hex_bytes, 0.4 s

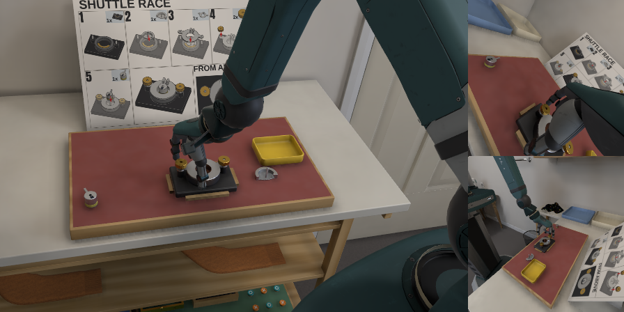R -31 609 727, 0 100 0, -57 0 82, 56, tips 15 -2 124, 16 95 125, 6 43 74. Base. Camera 689, 6 62 79, 100 -9 0

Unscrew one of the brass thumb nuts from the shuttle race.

80381E8027F781D81B6F47FE84F7F67FE7C47FF800800800800800800
